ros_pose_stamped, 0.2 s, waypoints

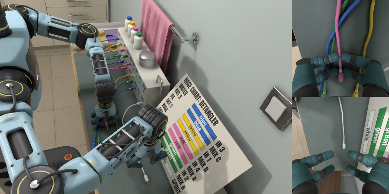R 417 -384 910, 0 0 -100, 100 0 0, 24, tips 19 -20 109, 19 20 109, -19 20 109, -19 -20 109. L 350 -86 785, 1 7 -100, 100 -8 0, 1, tips 19 8 110, 19 -10 110, -19 -13 108, -19 13 108. Base. Camera 224 -723 1590, 31 65 -69, 93 -34 10
right_pose: {position: {x: 0.4165, y: -0.3837, z: 0.9105}, orientation: {x: 0.707, y: 0.707, z: 0.000, w: 0.001}}
right_gripper: {position: 0.0240}
right_thumb: {thumb_x: 0.0186, thumb_y: -0.0200, thumb_z: 0.1090}
right_index: {index_x: 0.0186, index_y: 0.0203, index_z: 0.1093}
right_middle: {middle_x: -0.0186, middle_y: 0.0203, middle_z: 0.1089}
right_ring: {ring_x: -0.0186, ring_y: -0.0203, ring_z: 0.1093}
left_pose: {position: {x: 0.3500, y: -0.0864, z: 0.7853}, orientation: {x: -0.735, y: -0.677, z: -0.025, w: 0.022}}
left_gripper: {position: 0.0012}
left_thumb: {thumb_x: 0.0186, thumb_y: 0.0076, thumb_z: 0.1103}
left_index: {index_x: 0.0186, index_y: -0.0098, index_z: 0.1101}
left_middle: {middle_x: -0.0186, middle_y: -0.0125, middle_z: 0.1084}
left_ring: {ring_x: -0.0186, ring_y: 0.0130, ring_z: 0.1084}
base: {forward: 0.0000, left: 0.0000, turn_left: 0.000}

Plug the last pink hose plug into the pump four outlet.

right_thumb: {thumb_x: 0.0186, thumb_y: -0.0204, thumb_z: 0.1090}
right_index: {index_x: 0.0186, index_y: 0.0208, index_z: 0.1088}
right_middle: {middle_x: -0.0186, middle_y: 0.0206, middle_z: 0.1088}
right_ring: {ring_x: -0.0186, ring_y: -0.0209, ring_z: 0.1086}
left_pose: {position: {x: 0.3498, y: -0.0863, z: 0.7888}, orientation: {x: -0.735, y: -0.677, z: -0.026, w: 0.023}}
left_gripper: {position: 0.0000}
left_thumb: {thumb_x: 0.0186, thumb_y: 0.0027, thumb_z: 0.1066}
left_index: {index_x: 0.0186, index_y: -0.0018, index_z: 0.1051}
left_middle: {middle_x: -0.0186, middle_y: -0.0065, middle_z: 0.1054}
left_ring: {ring_x: -0.0186, ring_y: 0.0070, ring_z: 0.1054}
